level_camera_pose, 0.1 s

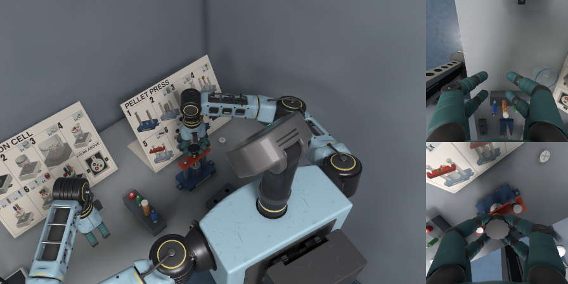R -71 1002 823, 0 100 0, 98 0 22, 23, tips 20 -19 129, 19 21 130, -19 19 130, -19 -18 130. L -340 963 480, 0 100 0, -69 0 72, 30, tips 19 23 131, 19 -23 131, -19 -23 131, -19 23 131. Base. Camera 1165, 0 76 65, 100 0 0
R482750456500600500598500522023t500500500i500500500m500500500r500500500 L415741370500600500431500572030t500500500i500500500m500500500r500500500 B500500500

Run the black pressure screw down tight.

R482750456500600500594500534029t499495500i500505500m500505500r500495500 Lt500501500
